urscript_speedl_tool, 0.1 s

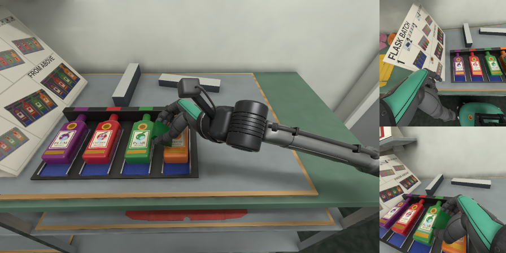R -68 306 296, -74 68 1, -1 -3 100, 44, tips 16 17 124, 21 76 126, 4 76 125, -13 76 121, -28 73 110. L -390 180 141, 47 87 -14, 36 -33 -87, 59, tips 15 3 125, 15 -96 126, 6 -44 74, -10 -40 66, -21 -39 59. Base. Head -1 35. Camera 393, 0 70 71, 100 0 0

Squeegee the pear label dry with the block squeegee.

speedl(in_tool([0.016, 0.001, 0.008, 0.00, 0.00, 0.00]), a=5) # right
rq_move(178) # right
set_thumb([0.000, 0.000, 0.000]) # right
set_index([0.000, 0.000, 0.000]) # right
set_middle([0.000, 0.000, 0.000]) # right
set_ring([0.000, 0.000, 0.000]) # right
set_little([0.000, 0.000, 0.000]) # right
speedl(in_tool([0.000, 0.000, 0.000, 0.00, 0.00, 0.00]), a=5) # left
rq_move(99) # left
set_thumb([0.000, 0.000, 0.000]) # left
set_index([0.000, 0.000, 0.000]) # left
set_middle([0.000, 0.000, 0.000]) # left
set_ring([0.000, 0.000, 0.000]) # left
set_little([0.000, 0.000, 0.000]) # left
set_base([0.000, 0.000, 0.00])
set_head([0.00, 0.00])
